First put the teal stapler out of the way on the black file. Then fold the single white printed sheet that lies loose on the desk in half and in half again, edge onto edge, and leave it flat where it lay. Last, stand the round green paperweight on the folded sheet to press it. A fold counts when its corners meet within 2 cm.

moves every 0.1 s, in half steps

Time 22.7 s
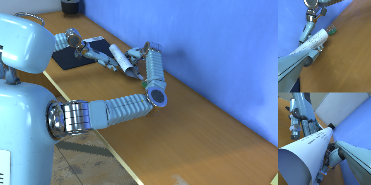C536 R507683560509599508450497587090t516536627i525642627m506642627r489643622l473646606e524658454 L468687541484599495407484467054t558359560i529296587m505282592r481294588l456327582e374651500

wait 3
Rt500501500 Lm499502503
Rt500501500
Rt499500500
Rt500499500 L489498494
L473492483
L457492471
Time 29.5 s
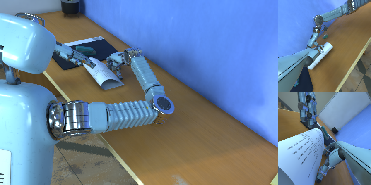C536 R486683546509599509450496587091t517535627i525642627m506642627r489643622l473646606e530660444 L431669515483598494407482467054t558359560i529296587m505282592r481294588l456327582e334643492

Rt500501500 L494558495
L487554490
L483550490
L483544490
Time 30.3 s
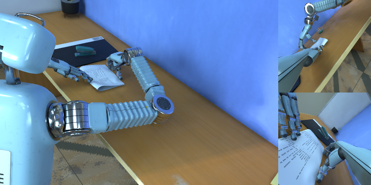C536 R485683546509599509450496587090t516536627i525642627m506642627r489643622l473646606e530660444 L427687512484599495407483467054t558359560i529296587m504281590r481294588l456327582e328652488

L500480500e502480504
Ri500499500 L504458495m500501502
L516456475
L529470451
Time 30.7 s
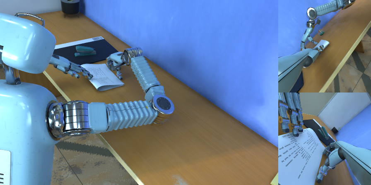C536 R485683546509599509450496587090t516536627i525642627m506642627r489643622l473646606e530660444 L428681510483598494407483467054t558359560i529296587m504282592r480294588l456327582e329648489

L536486435
L537502433m500500499
L526522455
L513540480
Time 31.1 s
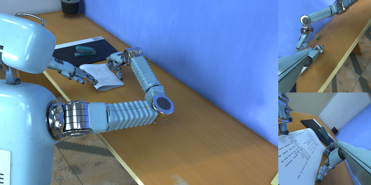C536 R485683546509599509450496587090t516536627i525643627m506642627r489643622l473646606e530660444 L435681497483598495407482466053t558359560i529296587m504282592r480294588l456327582e335648492

L502540494
L501532498
L500518500
Rt500499500 L500502500m500500501
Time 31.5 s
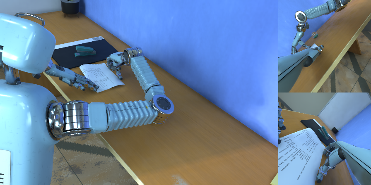C536 R485683546509599509450497587090t516536627i525642627m506642627r489643622l473646606e530660444 L436687497484599495407483467054t558359560i529296587m504281589r480294588l456327582e334653492

Ri500498501 L499476502m500501503
L494454508
Rt501500500 L479456532
L460474557
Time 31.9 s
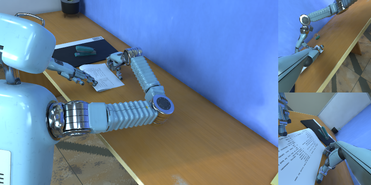C536 R485683546509599509450496587091t516535627i525642627m506642627r489643622l473646606e530660444 L435681498484598495407483467054t558359560i529296587m504282592r480294588l456327582e333648492

L450488575m500500499
L446496580
Rt501501501 L445498581
Ri500499501 L448502576
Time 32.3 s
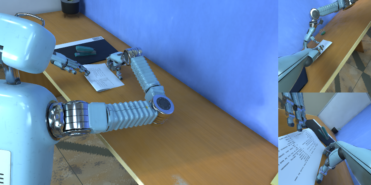C536 R485683546508599509450496587091t516535627i525642627m506642627r489643622l473646606e530660444 L422679517484598494407483467053t558359560i529296587m504282591r480294588l456327582e326647487

L463522553
Rt501499500i500499500r500496500l500496500 L479540529
Rt500502500i500497500m500498500r500494500l500494500 L492542511
Rt500506501i500494501m500497500 L499534502e496508495
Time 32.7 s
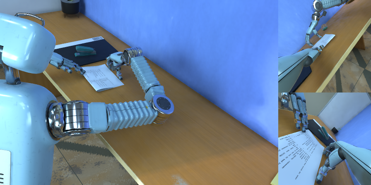C536 R485683546509599509450496587091t516535627i525642627m506642627r489640622l473642606e530660444 L417685524484598494407482467054t558359560i529296587m504282591r480294588l456327582e324651485

Rt500508501i500493501m500496500 L503520500
Ri500493501r500498500l500498500
Rm500497500r500496500l500497500 L500504500m500501502
Ri500496500r500495500l500496500
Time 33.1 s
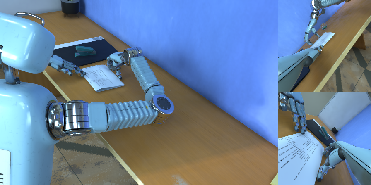C536 R485683546508599509450496587081t515540627i525637628m506638627r489636622l473638606e530660444 L417688524484599495407483467054t558359560i529296587m504281589r480294588l456327582e323651485

Rt501499500i500499500l500497500 Lm500502503
Rr500497500l500497500 Lm500502504
R501508498i500499500 L500498500
R504486501 L502476501
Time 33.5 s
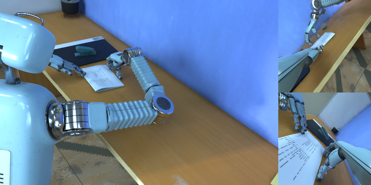C536 R485683546509599509450496587081t516539627i525636627m506637627r489631622l473634606e530660444 L417687524484599495407483467054t558359560i529296587m504281590r480294588l456327582e323651485

R508460499 L505450506m501502504
R510442480500500500500t500496499i500506500m500506500r500512500l500509500 L521440523504496498500m500500501
R511448456497500500500l500512500 L539446541506492495500m500499499
R513470432493498500500 L553456557508490493500m500499498
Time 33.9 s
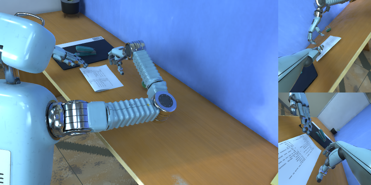C536 R487674541509599508450497587088t516537627i525641627m506641628r489640622l473642606e532654442 L421676530486599496408485464053t558359560i529296587m505282593r480294588l456327582e329647489

R513488412490498500500t500499500l500503500 L558460563510490493500
R513496402490498500500l500501500 L558462566512488491500m500500499
R511496401490496500500 L560462567513488490500
R511496401490496500500 L560462567513488490500
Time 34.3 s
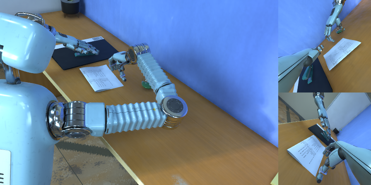C536 R490672524509600503449502586090t516536627i525642627m506642627r489643622l473646606e539646425 L433669542491600501410492456053t558359560i529296587m505282592r480294588l456327582e342645496

R509498400488496499500e514464414 L558464563512488491500
R507498400487496500500e508508429 L548470553510490493500e551484515
R508498402487496500500e504544441 L535480541509492494500e534486508
R511496401488496499500 L519486521508496496500
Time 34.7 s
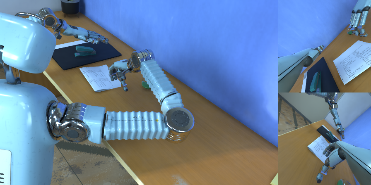C536 R492671500509600496446508584090t516536627i525642627m506642627r489643622l473646606e541647408 L446661556496600507414500449054t558359560i529296587m505282591r480294588l456327582e354641499

R511496401488498499500
R511496401487498500500 L499500502
R510496403487496500500
R508498422488496499500 L498500499
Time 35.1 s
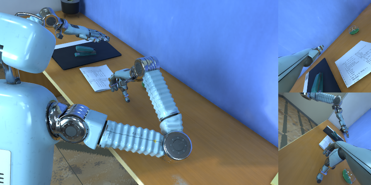C536 R494670478508599490445513582090t516536627i525642627m506642627r489643622l473646606e539660397 L446661557497600509414502448054t558359560i529296587m505282591r480294588l456327582e354641499

R507500443491498498500
R504500468
hold
L500500500
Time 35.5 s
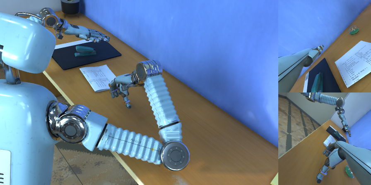C536 R495670470509599487444516581090t516536627i525642627m506642627r489643622l473646606e538663393 L446661557497600509414502449054t558359560i529296587m505282591r480294588l456327582e354641499

hold
R500500500498500499500i500501500
Rt517511501i501510498m500505500r500501500
Rt547537492i502529491m500526499r499512500l498502499
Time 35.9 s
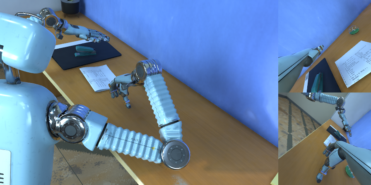C536 R495670470510599486444517581090t520538627i525645627m506644628r489643622l473646606e538663394 L446661557497600509414502448054t558359560i529296587m505282591r480294588l456327582e354641499

Rt559563470i503546478m499549491r497536492l494511493
R498498499t538577447i503547466m499560472r494551477l488522482
Rt498568443i502530471m499542472r493542473l487522479
Rm499520481r495522480l490513485
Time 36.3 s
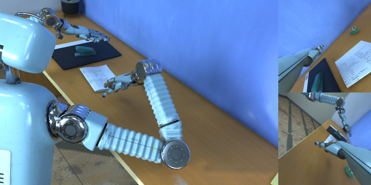C536 R495670470510599486444517581067t579621577i528699595m505708605r483695602l461667590e538662394 L446661557497600509414502448054t558359560i529296587m505282591r480294588l456327582e354641499

Rt482518485i501505492m499508489r498508490l495507490
Rt489506496m499505492r499506492l497505492
Rt494503498m500504494
Lt510506505i500505508m500503504
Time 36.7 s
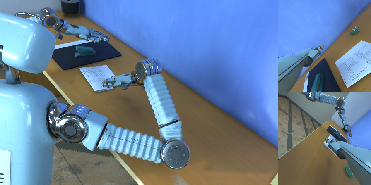C536 R495670470510599486444517581055t559639562i529704587m504717593r481705590l456675579e538662394 L446661557497600509414502448054t558359560i529296587m505282591r480294588l456327582e354641499

Rt499501499 Lt524530525i499514517m501516518r502506508l501498497
Lt517559550i497532531m501538531r504519521l505503505
Lt481583560i497539530m502547527r506531526l510509513
Lt442586543i498523517m501543516r506542524l512512516
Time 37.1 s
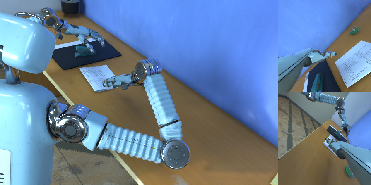C536 R495670470510599486444517581054t558640561i529704587m505718592r480706588l455676577e538662394 L446661557497600509414502449075t576415609i526327619m506320622r485313609l461330587e354641499

Rt501500500 Lt446560518i499518508l511513515
Lt464532501i499509504m500511502r502516506
Rt499500500 Lt486512497m500503500l503505505
Rt497501500 Lt493506498l502502502
